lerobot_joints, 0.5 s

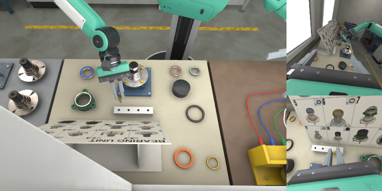R joints 106 44 -116 115 -115 42 50, 626 -124 108, 52 35 -78, 56 -83 -1, 13. L joints 14 66 12 118 -55 62 -36, 502 320 306, 39 -89 -24, -91 -41 3, 110. Torso joints 604. Camera 891 64 717, -43 -15 -89, -34 94 0
{"right_j1.pos": 106.5, "right_j2.pos": 44.4, "right_j3.pos": -115.7, "right_j4.pos": 114.9, "right_j5.pos": -115.3, "right_j6.pos": 42.5, "right_j7.pos": 50.4, "right_grip.pos": 12, "left_j1.pos": 14.2, "left_j2.pos": 65.9, "left_j3.pos": 12.0, "left_j4.pos": 118.0, "left_j5.pos": -54.6, "left_j6.pos": 61.8, "left_j7.pos": -36.2, "left_grip.pos": 100, "t1.pos": 604.3}

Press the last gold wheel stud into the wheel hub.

{"right_j1.pos": 114.5, "right_j2.pos": 61.2, "right_j3.pos": -119.7, "right_j4.pos": 130.1, "right_j5.pos": -100.6, "right_j6.pos": 39.3, "right_j7.pos": 23.6, "right_grip.pos": 6, "left_j1.pos": 14.7, "left_j2.pos": 66.1, "left_j3.pos": 11.7, "left_j4.pos": 117.8, "left_j5.pos": -54.5, "left_j6.pos": 61.8, "left_j7.pos": -36.0, "left_grip.pos": 100, "t1.pos": 601.9}
